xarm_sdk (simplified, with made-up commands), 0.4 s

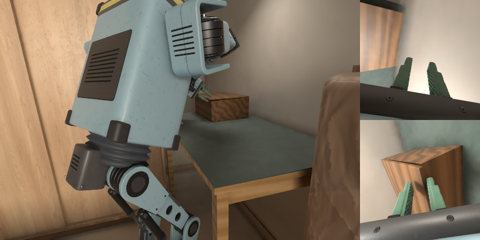R 500 42 922, 66 -45 -60, -49 34 -80, 26. L 710 130 1252, 49 -33 -81, 66 -46 59, 29. Base. Camera -419 -574 1073, 71 66 -24, 67 -74 -6
right.set_servo_cartesian([500.2, 42.0, 922.2, -127.1, 0.3, -124.5])
right.set_gripper_position(199)
left.set_servo_cartesian([709.8, 129.8, 1251.8, 143.9, -0.1, 55.3])
left.set_gripper_position(220)
base.move(0.0, 0.0, 0.0)

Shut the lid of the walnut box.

right.set_servo_cartesian([498.9, 41.9, 913.1, -125.5, 0.4, -124.4])
right.set_gripper_position(198)
left.set_servo_cartesian([710.0, 130.0, 1251.3, 143.9, -0.1, 55.3])
base.move(0.0, -0.1, 0.0)
